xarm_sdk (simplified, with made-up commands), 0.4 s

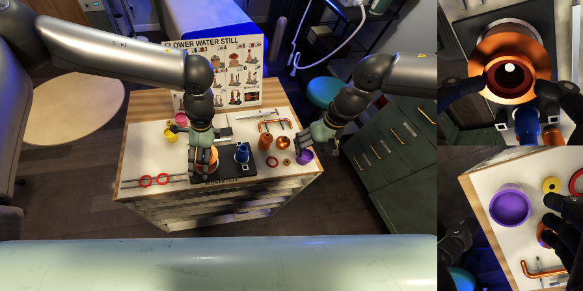R 460 -337 960, 0 0 -100, 7 100 0, 69, tips 0 -44 145, 23 43 146, 0 43 146, -23 43 147. L 447 42 969, -2 1 -100, 98 -19 -2, 46, tips 0 33 129, 23 -93 136, 0 -31 131, -23 -96 135. Base. Head -1 57. Camera 125 -3 1514, 54 -1 -84, -1 -100 0
right.set_servo_cartesian([459.5, -336.5, 959.7, 179.8, -0.2, 176.2])
right.set_gripper_position(464)
right.move_thumb(0.0, -44.0, 144.7)
right.move_index(23.0, 42.5, 146.2)
right.move_middle(0.0, 42.6, 146.4)
right.move_ring(-23.0, 42.6, 146.6)
left.set_servo_cartesian([446.9, 42.2, 968.7, -178.8, -0.4, 78.9])
left.set_gripper_position(312)
left.move_thumb(0.0, 32.6, 128.7)
left.move_index(23.0, -92.9, 136.3)
left.move_middle(0.0, -31.4, 130.8)
left.move_ring(-23.0, -95.9, 134.6)
base.move(0.0, 0.0, 0.0)
head.move(-0.8, 57.2)

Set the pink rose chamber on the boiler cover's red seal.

right.set_servo_cartesian([459.5, -336.7, 959.6, 179.8, -0.2, 176.2])
right.set_gripper_position(469)
right.move_thumb(0.0, -44.8, 144.7)
right.move_index(23.0, 42.9, 146.2)
right.move_middle(0.0, 42.9, 146.4)
right.move_ring(-23.0, 43.0, 146.6)
left.set_servo_cartesian([449.7, 44.1, 983.6, -178.8, -0.4, 79.4])
left.set_gripper_position(317)
left.move_thumb(0.0, 33.1, 128.8)
left.move_index(23.0, -100.8, 130.7)
left.move_middle(0.0, -31.9, 130.8)
left.move_ring(-23.0, -100.1, 131.1)
base.move(-0.1, -0.1, 0.0)
head.move(-0.9, 57.1)
